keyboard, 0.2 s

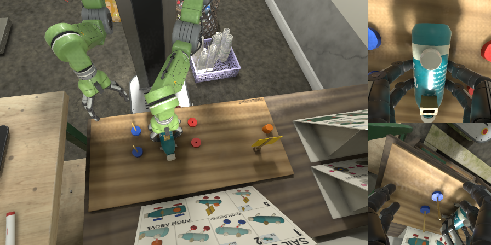R -247 616 340, 16 97 -19, 75 1 66, 110, tips 18 -63 147, 18 63 147, -18 62 147, -18 -62 147. L -38 684 258, 0 100 -1, 97 0 25, 46, tips 19 31 146, 18 -31 146, -18 -31 146, -18 31 146. Base. Camera 740, 4 91 41, 100 -5 0

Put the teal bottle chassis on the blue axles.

R> x1 L> r10 x15 thumb 0 -1 -1 index 0 2 -1 middle 0 2 -1 ring 0 -2 -1
